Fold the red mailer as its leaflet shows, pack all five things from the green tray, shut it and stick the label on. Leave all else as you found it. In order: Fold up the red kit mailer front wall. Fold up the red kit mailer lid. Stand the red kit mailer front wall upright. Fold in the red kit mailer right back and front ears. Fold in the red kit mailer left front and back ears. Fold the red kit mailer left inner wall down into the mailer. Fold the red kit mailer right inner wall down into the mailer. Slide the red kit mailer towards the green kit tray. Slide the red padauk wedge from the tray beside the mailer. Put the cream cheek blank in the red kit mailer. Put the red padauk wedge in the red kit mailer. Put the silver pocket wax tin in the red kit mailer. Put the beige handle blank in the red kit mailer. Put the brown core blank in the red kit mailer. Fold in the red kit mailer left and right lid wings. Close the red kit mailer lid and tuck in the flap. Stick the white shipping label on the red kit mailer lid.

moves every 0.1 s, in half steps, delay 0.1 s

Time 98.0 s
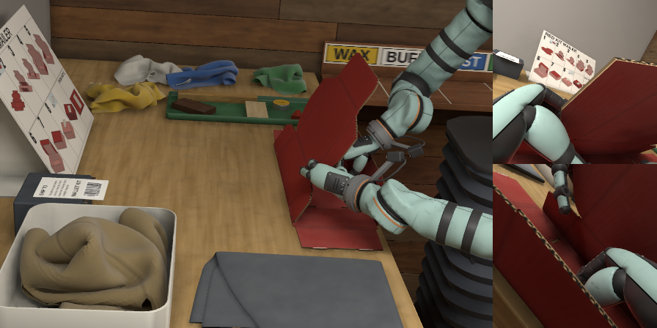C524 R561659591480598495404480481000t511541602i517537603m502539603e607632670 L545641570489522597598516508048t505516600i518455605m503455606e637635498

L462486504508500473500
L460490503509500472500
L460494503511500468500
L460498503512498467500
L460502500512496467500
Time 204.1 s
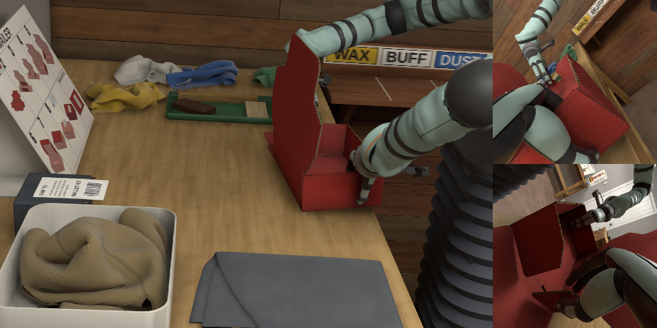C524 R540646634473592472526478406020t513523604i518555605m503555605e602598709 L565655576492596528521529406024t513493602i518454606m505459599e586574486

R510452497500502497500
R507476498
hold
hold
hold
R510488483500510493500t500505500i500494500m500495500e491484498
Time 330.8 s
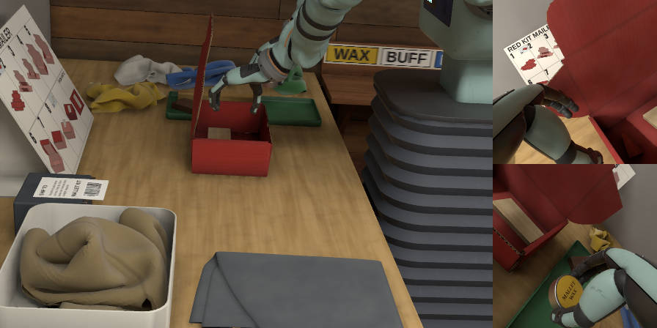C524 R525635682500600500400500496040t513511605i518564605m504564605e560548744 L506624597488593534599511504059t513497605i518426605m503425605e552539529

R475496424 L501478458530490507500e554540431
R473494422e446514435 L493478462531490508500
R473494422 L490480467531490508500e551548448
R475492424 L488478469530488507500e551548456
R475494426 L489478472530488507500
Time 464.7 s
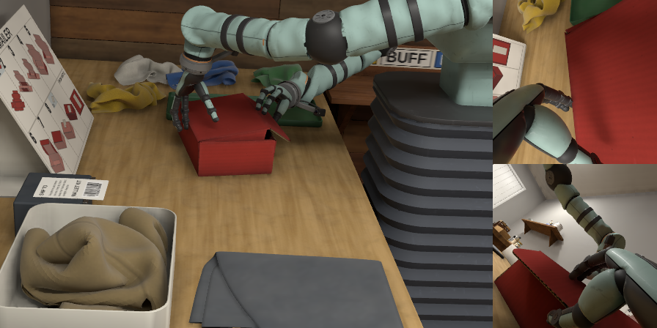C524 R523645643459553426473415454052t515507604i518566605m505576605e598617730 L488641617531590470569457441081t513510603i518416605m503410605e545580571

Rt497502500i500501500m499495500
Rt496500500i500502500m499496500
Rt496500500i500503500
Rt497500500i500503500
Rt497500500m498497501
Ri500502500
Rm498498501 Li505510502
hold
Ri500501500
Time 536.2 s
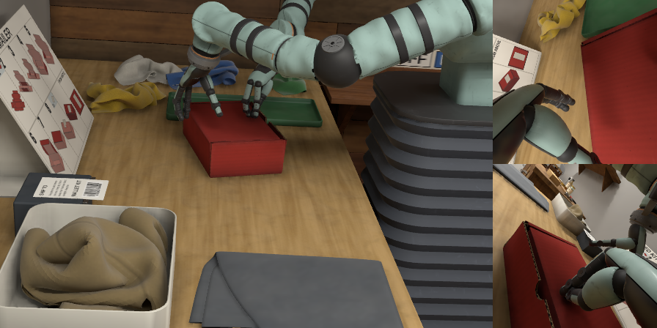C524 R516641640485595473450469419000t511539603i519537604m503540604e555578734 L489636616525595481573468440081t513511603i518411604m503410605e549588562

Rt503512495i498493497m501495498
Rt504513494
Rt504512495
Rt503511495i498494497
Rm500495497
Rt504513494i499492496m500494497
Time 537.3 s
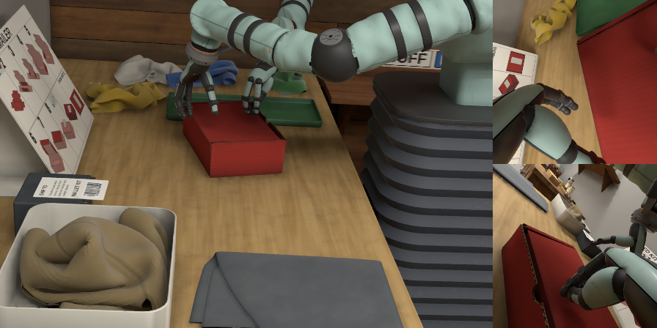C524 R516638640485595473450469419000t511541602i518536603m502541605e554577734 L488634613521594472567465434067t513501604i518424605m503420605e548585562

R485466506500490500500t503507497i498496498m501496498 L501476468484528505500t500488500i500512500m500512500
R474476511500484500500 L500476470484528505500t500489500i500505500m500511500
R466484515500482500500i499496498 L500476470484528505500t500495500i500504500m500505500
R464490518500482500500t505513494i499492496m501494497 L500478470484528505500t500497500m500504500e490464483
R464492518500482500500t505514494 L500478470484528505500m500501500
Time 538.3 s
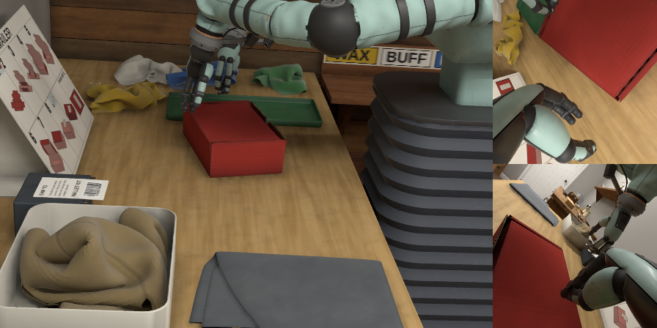C524 R498631648493595469477468408000t510540602i517535603m503542605e542547722 L485624596487580442531447421034t513484604i518438605m503437606e544571551

R465494516500480500500 L494500465484528505500m500501499
R465494516500482500500t504509496i499496498m502495497 L494502465484528505500
R472494514500484500500m502495498 L495506464484528505500
R483494510502490501500t504510496i499496498 L493510462484528505500
R494494505502496501500t505513494i500493496m501492496 L494512461484528505500
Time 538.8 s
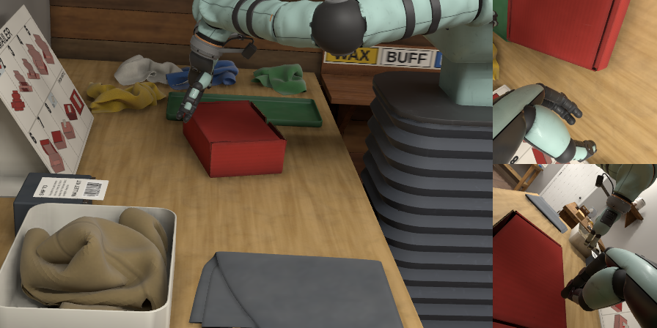C524 R488630653499595469493469405000t509541602i516536603m503543606e537548712 L482625586467569436513436424034t513484604i518438605m503438605e545568545

R500496500 L494512461485528506500
R503498500500500500500 L494512461485526506500
R503498500i499494497 L493512460484526505500
L492512461484528505500
L490512460484528505500
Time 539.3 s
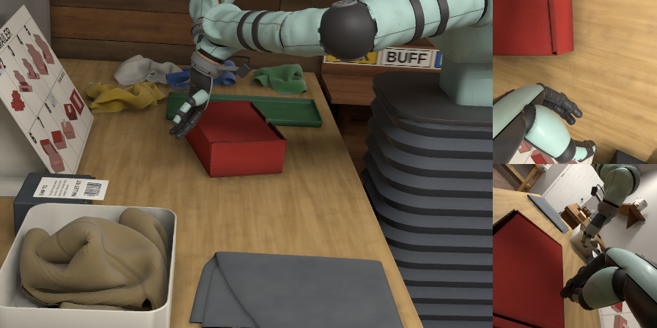C524 R488630653500595469494469405000t510542602i517535602m502542605e537548711 L479629577448559438499427432034t513484604i518438605m503438605e548569539

R503496500 L492512461484528505500
L492512461482528507500
L492512461484528508500
L492512461485528506500
L493512460484528505500
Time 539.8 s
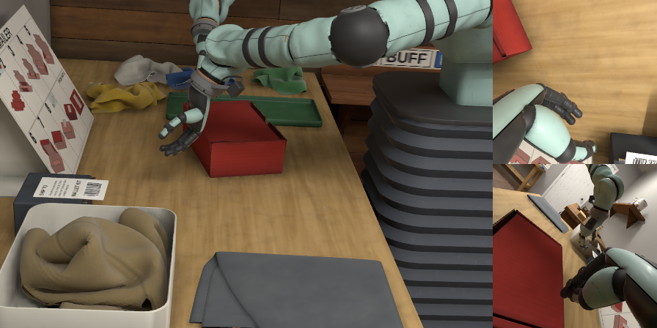C524 R488630653499595469494469405000t510542602i517535603m502542605e537548711 L474633565428545447486416448034t513484604i518438605m503438605e551569533

L494510458484528505500
L491510458484528505500
L491510458484528505500
L491510458485528506500
L490510463484528508500
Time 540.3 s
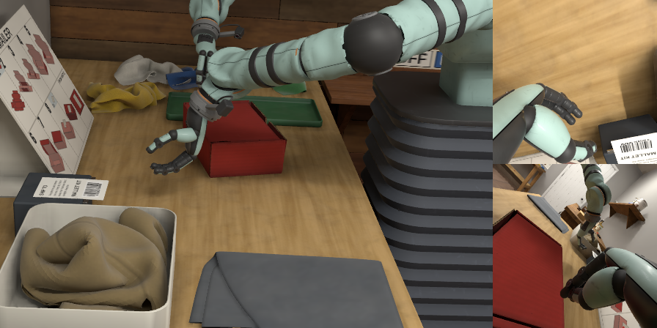C524 R488630653499595469494469405000t510542602i517535603m502542605e537548711 L471636556415535461479409465034t513484604i518438605m503438605e556570526

L490512460482528507500
L491514458484528505500e508500489
L490512457485528506500
L488510459485528506500
L490510460484528505500
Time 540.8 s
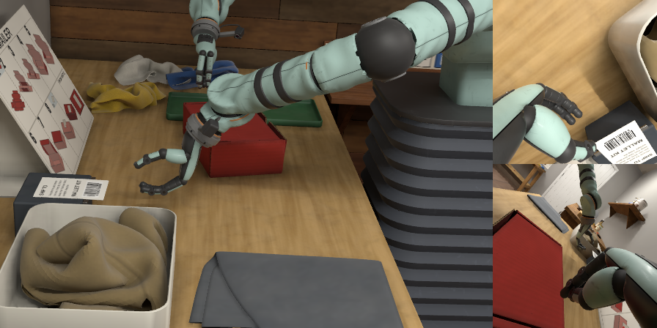C524 R488630653499595469494469405000t510542602i517535603m502542605e537548711 L467640544404524483478403487034t513484604i518438605m503438605e559571522

L490510460484526505500
L488506473489518504500
L484502491
L480500500
L474498501
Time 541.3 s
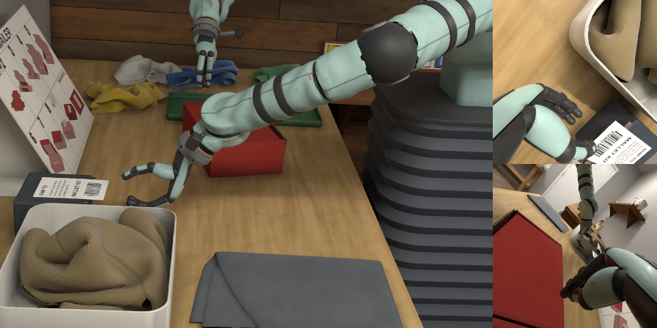C524 R488630653499595469494469405000t510542602i517535603m502542605e537548711 L462643538402520497480402500034t513484604i518438605m503438605e560572521

L473498500
L473500500
L473500500
L473498500
L480498500
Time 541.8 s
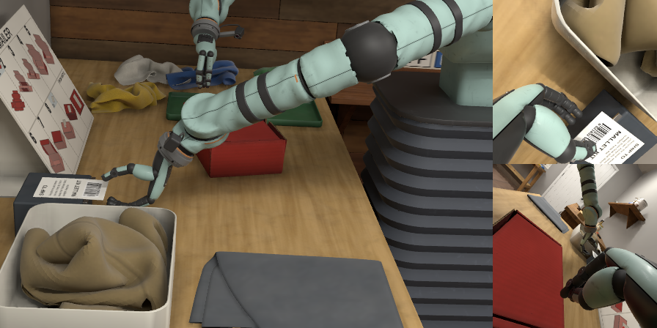C524 R488630653499595469494469405000t510542602i517535603m502542605e537548711 L454643537402520497480402500034t513484604i518438605m503438605e555574529

L489498502
L496496502
hold
hold
hold
hold
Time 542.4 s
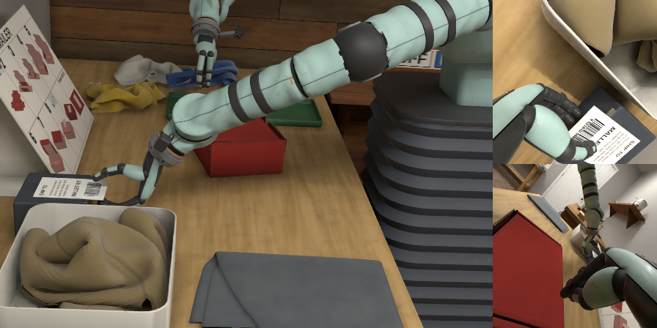C524 R488630653499595469494469405000t510542602i517535603m502542605e537548711 L451644537402520497480402500034t513484604i518438605m503438605e553576534

hold
R502498501 L506496505
hold
hold
R503496502 Li500501500
L505496504t500496500i500505500m500504500
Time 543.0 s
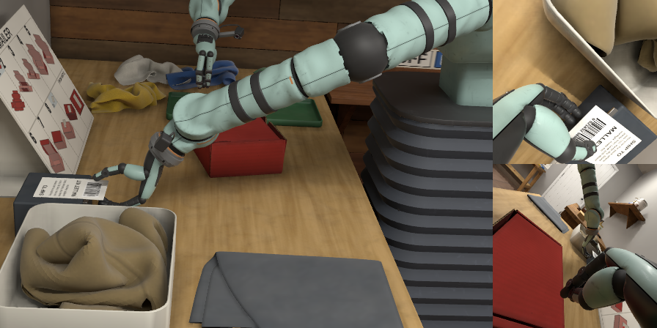C524 R488630653499595469494469405000t510542602i517535603m502542605e537548711 L451644538402520497480402500034t513484604i518438605m503438605e553576534

hold
Li500505500m500504500
Lt500497500i500505500m500504500
Lt500497500i500505500m500504500
Lt500497500i500506500m500504500
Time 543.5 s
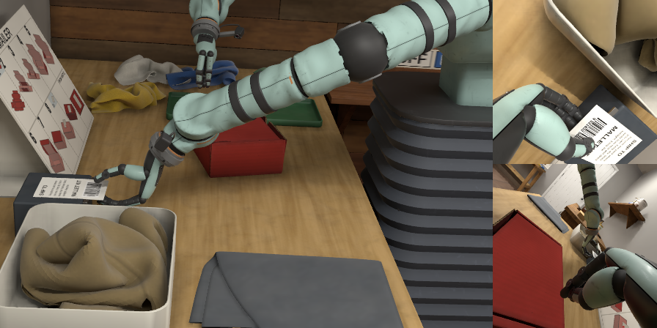C524 R488630653499595469494469405000t510542602i517535603m502542605e537548711 L451644538402520497480402500024t513480604i518444605m503443605e553576534

Lt500497500i500506500m500504500
Lt500497500i500506499m500504500
Lt500496500i500506499m500505500
Lt500496500i500505500m500505500
Lt500496500m500505500
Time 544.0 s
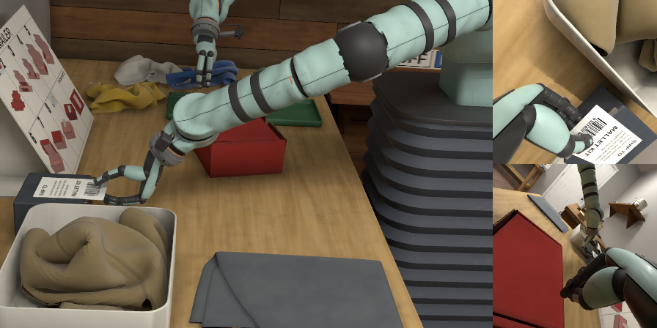C524 R488630653499595469494469405000t510542602i517535603m502542605e537548711 L451644538402520497480402500011t513475604i518454605m503450605e553576534

Lt500496500i500504500m500505500
Lt500496500m500505500
Lt500496500m500505500
Lt500496500m500503500
Lt500496500
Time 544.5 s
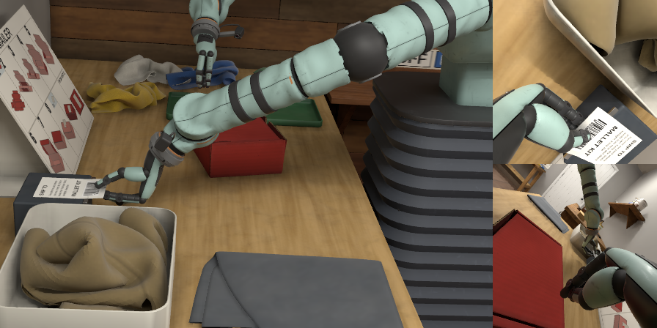C524 R488630653499595469494469405000t510542602i517535603m502542605e537548711 L451644538402520497480402500000t513470604i518458605m503457605e553576534

L504492501t500497499i499503499m500501499
L502488501500500497500t501490496i499507497m500504498
L502486501t501484493i498512495m501506497
L503486502t502483493i499511495
L505486504501500498500t502483493i500512495m501506497
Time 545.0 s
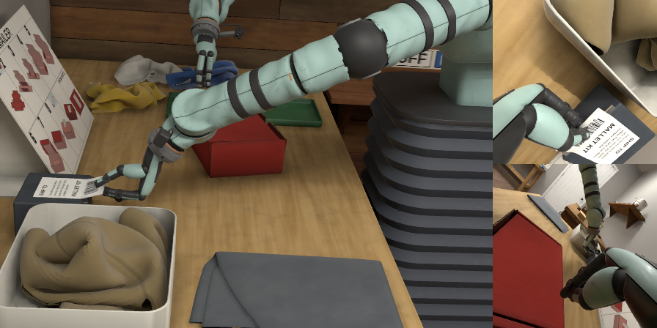C524 R488630653499595469494469405000t510542602i517535603m502542605e537548711 L451642538402521497479402500000t513468604i516459605m504459605e552574534

L503486502500500497500
L504486501i498511495
L504486505501500498500
L504486505501500498500
L503486502500500497500
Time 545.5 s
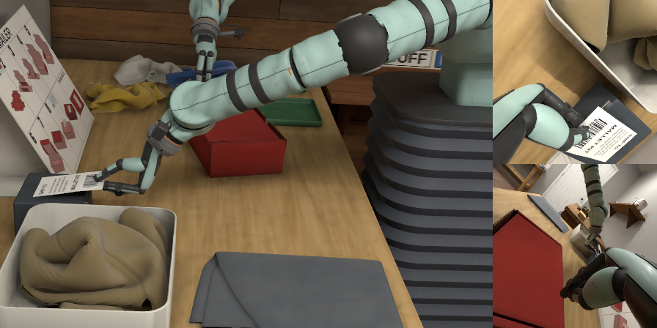C524 R488630653499595469494469405000t510542602i517535603m502542605e537548711 L451640538403523497477403499000t514468604i519460605m505459605e552572533

L503488500
L503488500
hold
hold
hold
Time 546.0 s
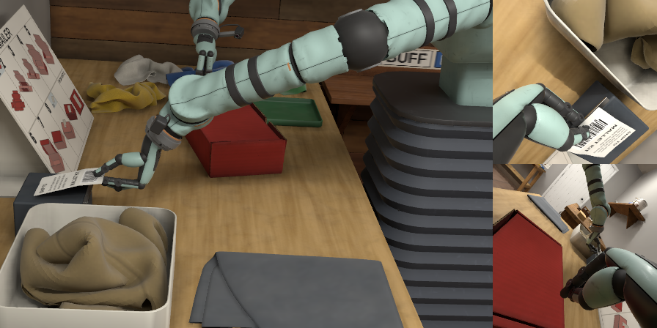C524 R488630653499595469494469405000t510542602i517535603m502542605e537548711 L450638538403524497476403499000t514468604i519461605m505459605e552571532

L504486501
L506476502
L506468502
L508462503
L512462504
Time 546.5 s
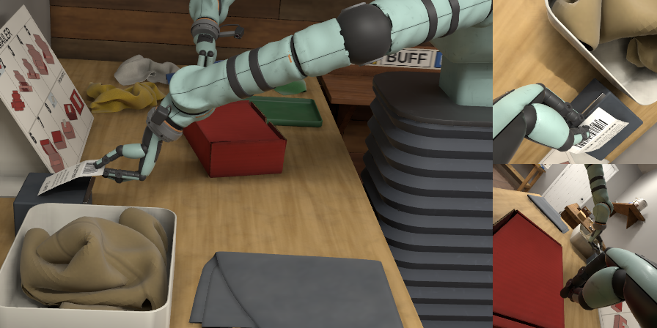C524 R488630653499595469494469405000t510542602i517535603m502542605e537548711 L451633538403524496476403500000t514468604i519460605m505459605e552568530

L515462506
L524468508
L530472510500498500500
L533476512
L534480515500498503500
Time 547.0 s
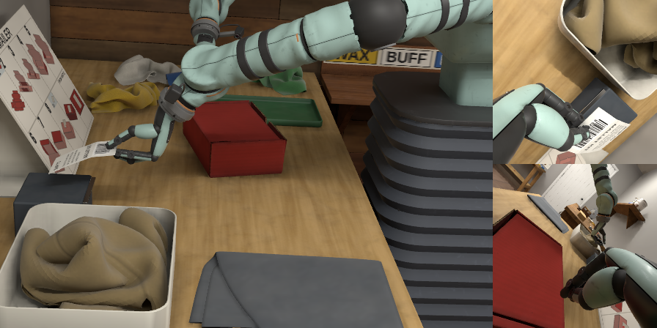C524 R488630653499595469494469405000t510542602i517535603m502542605e537548711 L456625540403524495476403499000t514468604i519460605m505459605e555560524

L526486512i497509496
L517490508
L509492504
hold
hold
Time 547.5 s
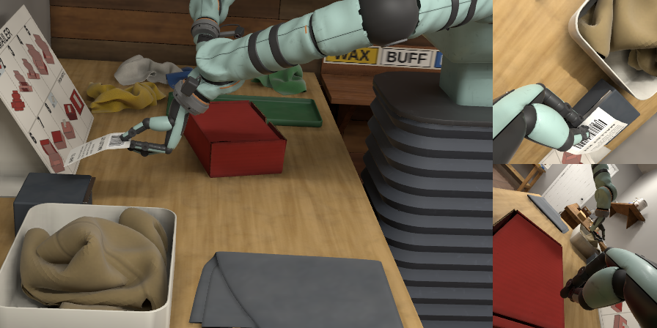C524 R488630653499595469494469405000t510542602i517535603m502542605e537548711 L461622542403523495477403499000t513468604i518460605m505459605e558557520

hold
hold
hold
L502498501
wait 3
L512496517500498500500t503483493
L523496532500496497500
L532496547
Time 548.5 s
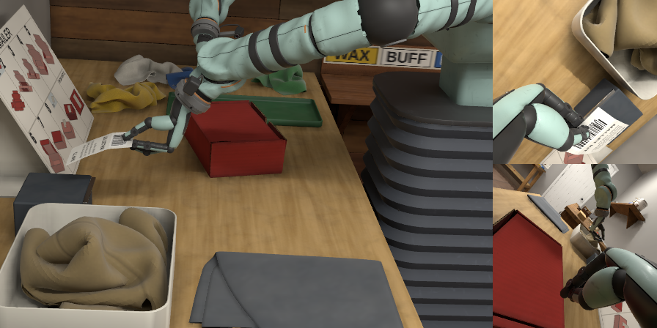C524 R488630653499595469494469405000t510542602i517535603m502542605e537548711 L462623545403524494476403499000t513468604i518460605m505459605e558557520

L538496559501496498500
L540494563501496498500
L540494563500496497500e485492516
L540496563501496496500
L540498563501496496500
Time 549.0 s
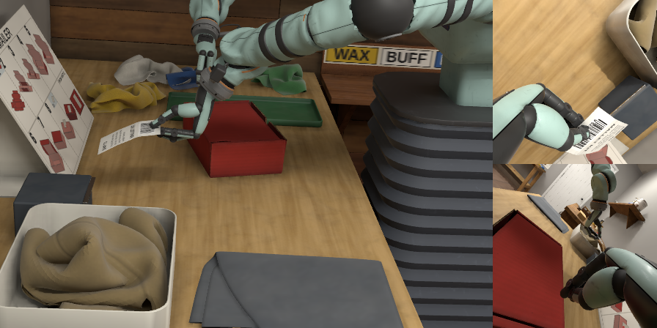C524 R488630653499595469494469405000t510542602i517535603m502542605e537548711 L472622560404526490474403498000t514468604i518460605m505459605e556556522

L541498566501496496500
L542498564500496497500
L540496563500496497500
L539494562502496497500e478496536
L540494563502496497500
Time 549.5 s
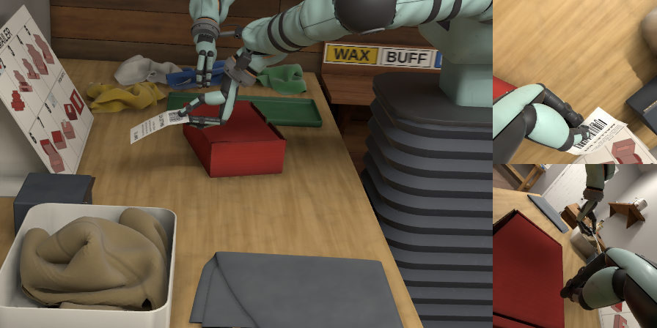C524 R488630653499595469494469405000t510542602i517535603m502542605e537548711 L483622578405529487471404496000t514468604i518460605m505459605e552556528

L540496563500496497500
L540498563500494497500
L540496563501496496500
L539496562501496496500e476486555
L539498562502496497500e476478562
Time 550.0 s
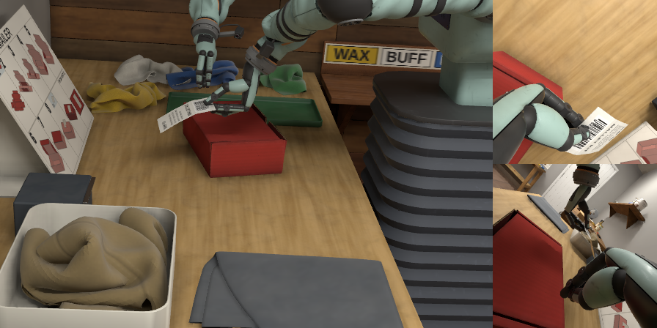C524 R488630653499595469494469405000t510542602i517535603m502542605e537548711 L493622593407532483469405495000t514468604i518460605m505459605e546555540

L539498562500496497500e480478567
L539496562500496497500e482482567
L540496560501496496500e486480569
L542498561501496496500
L536496562501496496500e494498565
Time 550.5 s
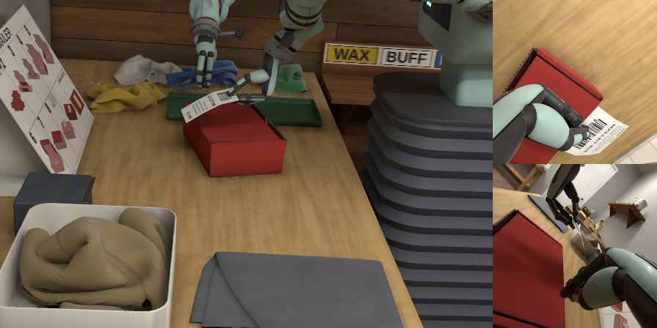C524 R488630653499595469494469405000t510542602i517535603m502542605e537548711 L504622612408535480466406493000t514468604i518460605m505459605e540549558

L534500565502494497500
L525506566502494497500
L518510569501496496500
L511512568501496496500
L506514565502496497500
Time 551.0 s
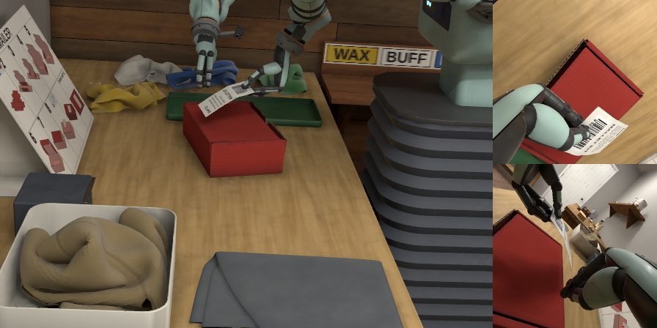C524 R488630653499595469494469405000t510542602i517535603m502542605e537548711 L511624630411538475463408490000t514468604i518460605m505459605e540551577

L504510551
L503506532501500498500
L503502512
hold
hold
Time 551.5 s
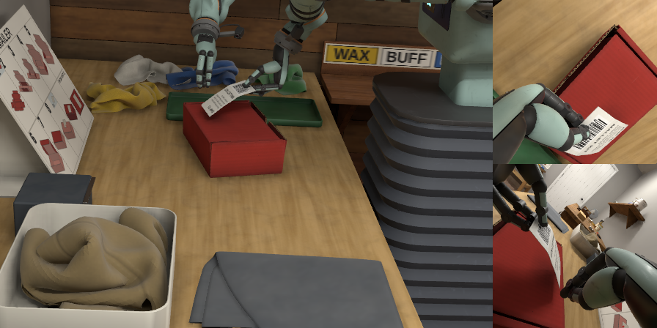C524 R488630654499595469494469405000t510542602i517535603m502542605e537548711 L512627641412540474462408489000t514468604i518460605m505459605e542556588

hold
hold
L501498496
hold
L501496496
hold
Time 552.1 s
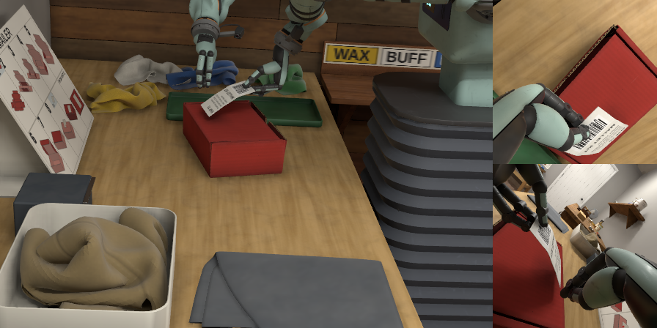C524 R488630654499595469494469405000t510542602i517535603m502542605e537548711 L511627640412540474462408489000t514468604i518460605m505459605e542556588

hold
R503498492 L501504498i498508496m499506496
R505500486 L501510498
R507500480 L502510497i499510496m500505497
R510502477 L504508498i500513494m501503498
